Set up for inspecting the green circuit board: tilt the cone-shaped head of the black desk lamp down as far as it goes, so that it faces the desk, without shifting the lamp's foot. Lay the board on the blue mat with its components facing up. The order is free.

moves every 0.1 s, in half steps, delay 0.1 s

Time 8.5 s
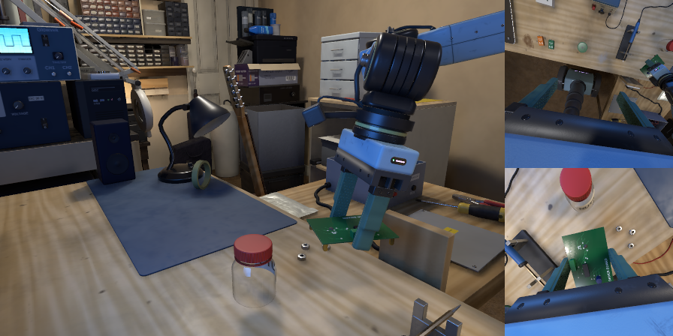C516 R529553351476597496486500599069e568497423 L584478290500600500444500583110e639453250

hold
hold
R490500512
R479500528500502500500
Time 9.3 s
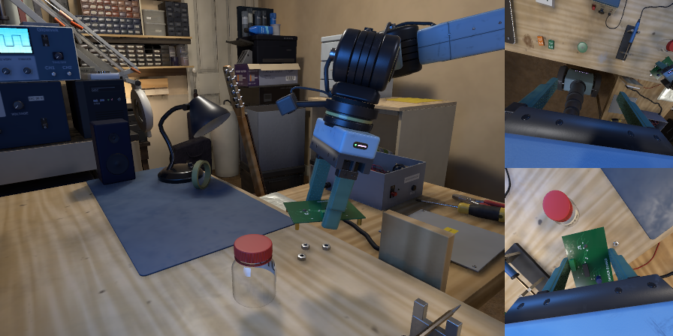C516 R520551363476597497488500599069e570494428 L584478290500600500444500583110e639453250

R436498584
R436498584501504501500
R438500583
R438502583501504501500
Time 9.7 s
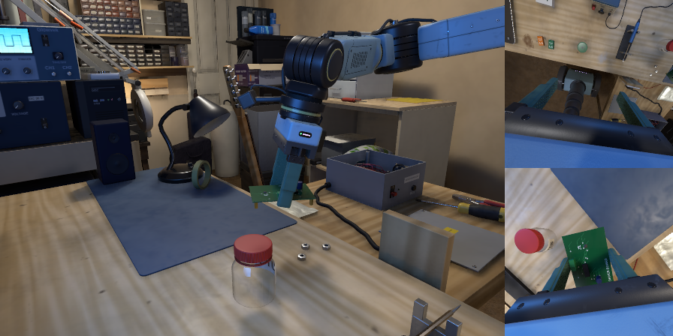C516 R506551381476597498491500600069e573492433 L584478290500600500444500583110e639453250

R438510580
R442524576500502500500e495500491
R450542566500502500500
R456552558
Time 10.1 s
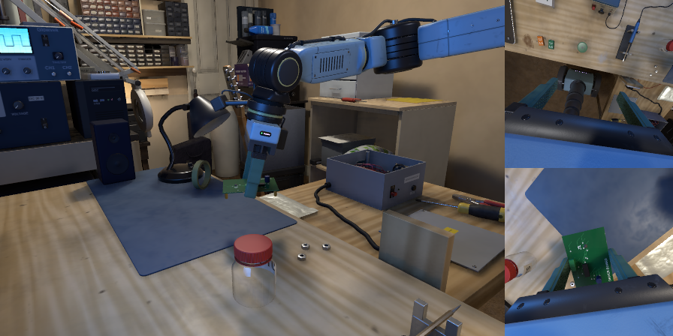C516 R492556400476597498493500600069e572493431 L584478290500600500444500583110e639453250

R466564546
R473568536
R482556522
R488538514501502501500
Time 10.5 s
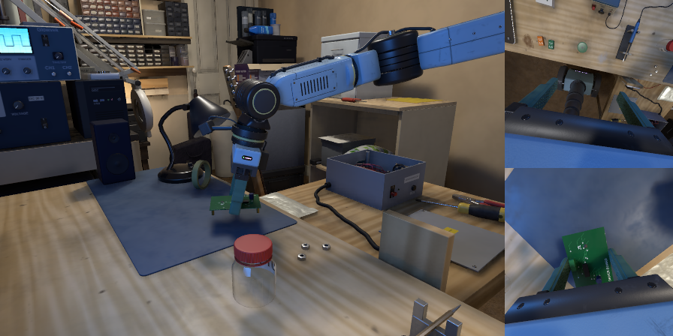C516 R486568408476597498493500600069e570497427 L584478290500600500444500583110e639453250

R494518505
R499506501
R501502499
hold
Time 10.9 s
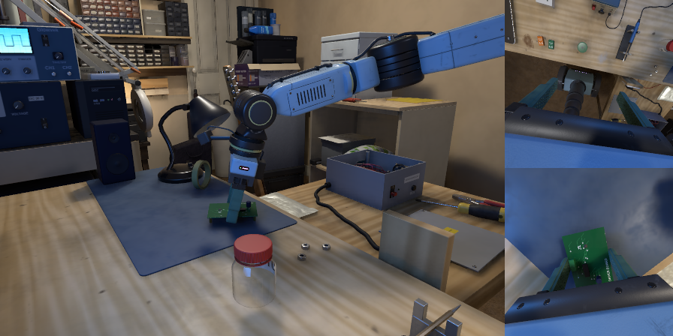C516 R485572409475597499494500600069e569500424 L584478290500600500444500583110e639453250

hold
hold
R500502500500498500500
R500504500499498499500
R501508499
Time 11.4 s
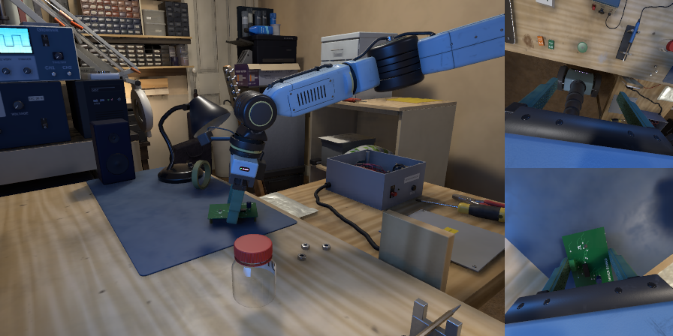C516 R485572409476597499493500600069e569500424 L584478290500600500444500583110e639453250

R501510499
R500510500
R500500500
hold
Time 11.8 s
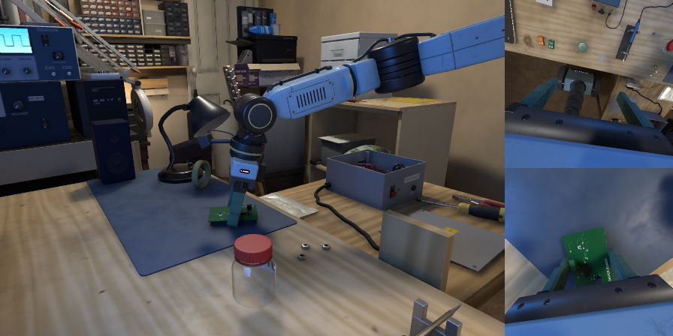C516 R486573408476597498493501600069e569501423 L584478290500600500444500583110e639453250

hold
hold
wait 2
R499500501500500500523
hold
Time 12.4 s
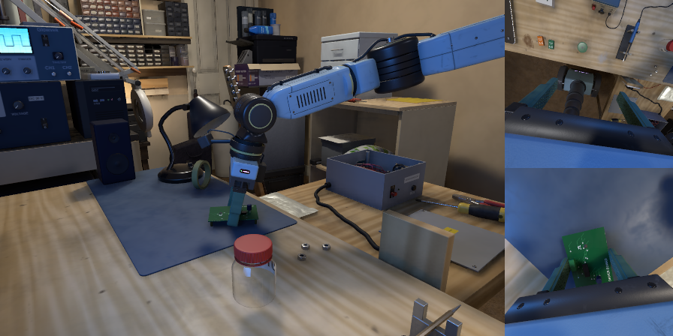C516 R486573408476597498493500600069e569501423 L584478290500600500444500583110e639453250

hold
hold
hold
R500488500
